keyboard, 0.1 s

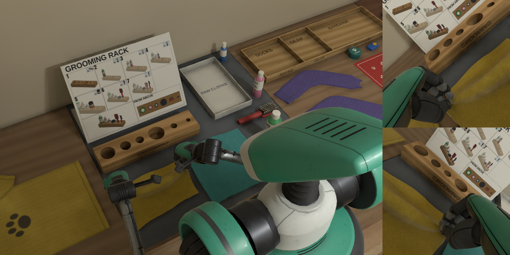R 4 1184 797, -5 100 -2, -59 -1 81, 0, tips 17 50 120, 21 59 127, 2 54 125, -12 49 122, -28 52 109. L -176 1186 697, 4 100 3, 37 1 -93, 0, tips 16 -47 121, 22 -58 125, 3 -55 124, -12 -50 122, -28 -52 109. Base. Camera 1272, 2 77 63, 100 -3 0

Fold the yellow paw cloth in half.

R> a2 r9 w4 L> a2 r8 w4
